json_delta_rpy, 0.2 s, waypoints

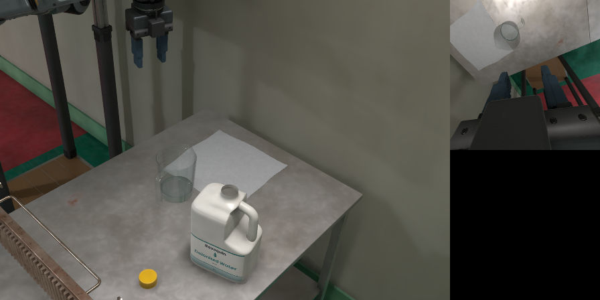R 705 -38 1198, -7 2 -100, -25 -97 0, 50. Camera 1514 -700 1736, -51 60 -61, 74 67 5

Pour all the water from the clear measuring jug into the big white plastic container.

{"arm": {"position": {"x": 4.2, "y": -6.2, "z": -52.6}, "rotation": {"roll": 0.5, "pitch": 1.8, "yaw": -8.0}}}
